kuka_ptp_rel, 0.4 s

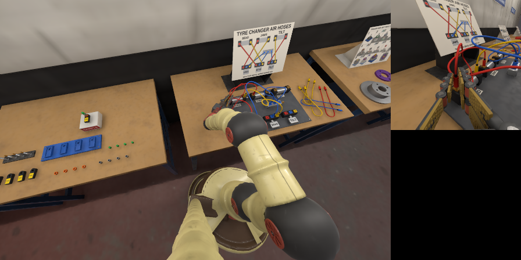R joints -26 -7 93 68 -125 65 -21, 659 73 117, 91 -39 -16, -39 -92 0, 12. Torso joints 250. Base. Camera 34 203 859, 41 7 -91, 18 -98 0

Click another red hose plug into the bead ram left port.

PTP_REL {A1 2.24, A2 2.71, A3 -0.57, A4 -2.64, A5 -2.12, A6 -1.05, A7 0.25}
GRIP(0.0)
